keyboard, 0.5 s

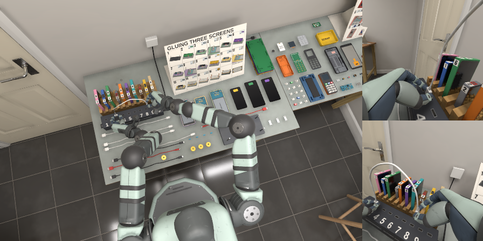R -136 1096 383, -62 77 -18, -28 0 96, 2, tips 13 30 104, 13 51 105, 6 37 55, -8 35 49. L -300 1167 336, -29 50 81, 95 6 30, 4, tips 13 -27 104, 13 -51 105, 6 -38 53, -8 -36 47. Base. Camera 1253, 2 96 26, 100 -2 0

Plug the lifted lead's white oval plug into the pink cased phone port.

R> x1 L> d2 r2 w1 x4 thumb 0 3 2 index 1 -4 2
